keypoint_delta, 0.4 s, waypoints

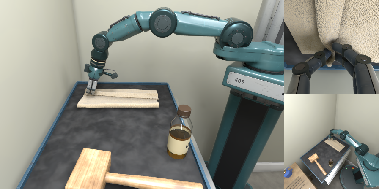R -204 395 709, -29 96 3, 6 5 -100, 0, tips 0 -7 123, 10 7 123, -10 8 124. Camera 1316, 2 50 87, 100 -4 0

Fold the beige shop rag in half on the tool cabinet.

R500500500499499507500500492t500493499i500507500m500506499
